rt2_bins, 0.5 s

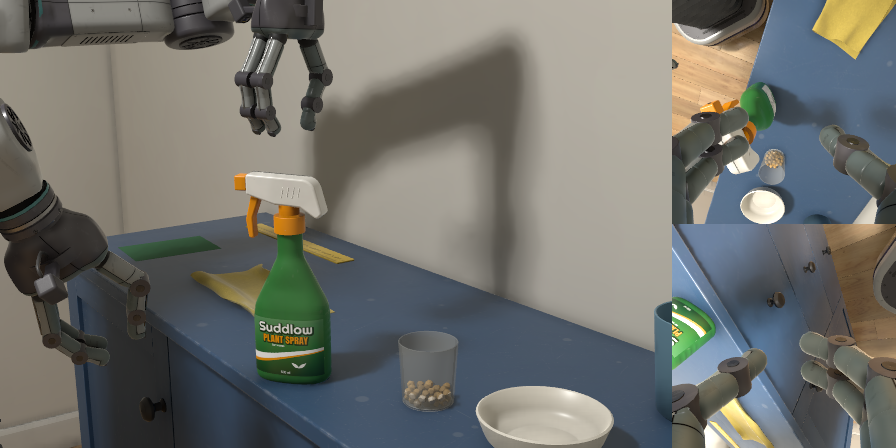R 358 48 876, 27 40 -87, -84 -34 -42, 24, tips 0 -21 145, 12 20 147, -12 20 146. L 494 230 1073, -5 -3 -100, 45 89 -5, 51, tips 0 35 146, 12 -33 146, -12 -34 146. Camera 762 -748 1191, -21 95 -23, 98 21 -2

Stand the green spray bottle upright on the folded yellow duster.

0 128 127 128 128 128 128 207 128 128 128 128 128 128 128 128 128 142 78 127 133 121 189 150 128 128 128 128 128 128 128 128 128
